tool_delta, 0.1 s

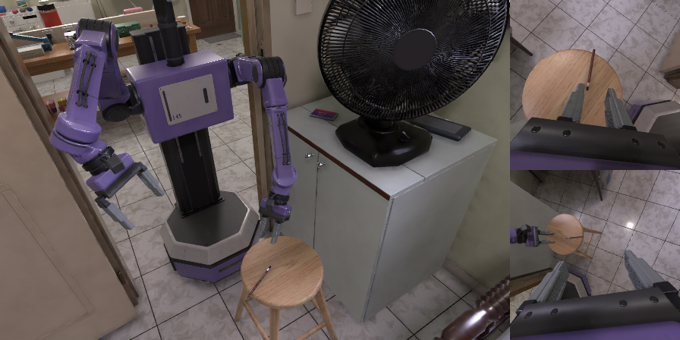R -293 479 532, 42 90 -10, -48 13 -87, 94. L -18 812 719, -30 84 -44, -83 0 56, 36. Camera 1397, -5 59 80, 100 8 0

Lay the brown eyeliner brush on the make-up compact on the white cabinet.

R500500500500500500500 L499486563500508500500
